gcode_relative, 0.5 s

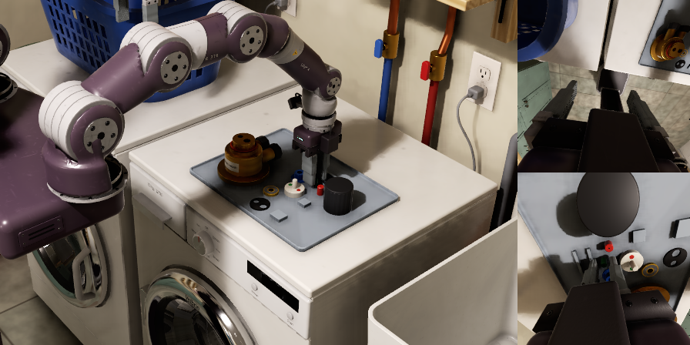R 588 -188 30, 0 0 -100, -100 -1 0, 23. L 409 184 292, 0 0 -100, 0 -100 0, 94. Base. Camera -493 -1236 1031, 55 62 -55, 76 -65 2

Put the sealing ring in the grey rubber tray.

T1 G91 G1 X-12.8 Y18.3 Z74.7
